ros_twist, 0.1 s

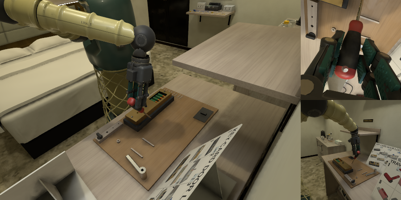R 787 -122 216, 9 -27 -96, 92 39 -2, 32. Base. Camera 1304 -265 620, -74 29 -61, 42 90 -9

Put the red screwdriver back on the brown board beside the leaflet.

twist: {linear: {x: 0.218, y: 0.019, z: -0.154}, angular: {x: 1.12, y: 0.50, z: 0.01}}
gripper: {position: 0.020}
cmd_vel: {linear: {x: 0.000, y: 0.000}, angular: {z: 0.00}}
